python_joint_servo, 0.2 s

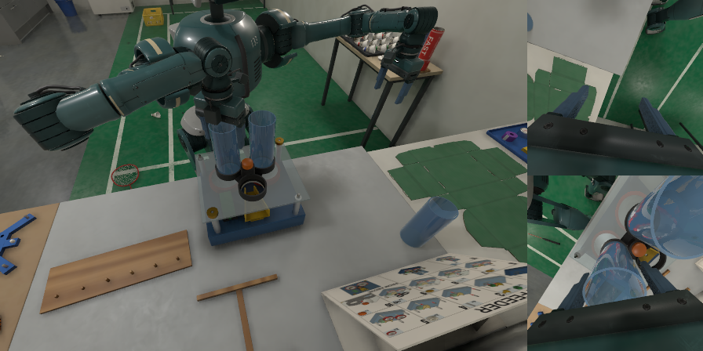R joints 109 54 -82 134 -66 98 145, 292 -175 280, 0 0 -100, 88 47 0, 86. L joints 102 68 -83 98 97 -107 -76, 436 380 280, 0 0 -100, -95 30 0, 90. Torso joints 355. Base. Camera 730 -407 693, -50 42 -76, 64 77 1
right.servo_j([1.898, 0.934, -1.435, 2.340, -1.146, 1.714, 2.534])
right.gripper.move(0.086)
left.servo_j([1.772, 1.192, -1.450, 1.709, 1.690, -1.862, -1.334])
left.gripper.move(0.090)
torso.move(0.355)
base.move(0.000, 0.000, 0.000)

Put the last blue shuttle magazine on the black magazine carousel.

right.servo_j([1.924, 0.969, -1.409, 2.290, -1.112, 1.768, 2.468])
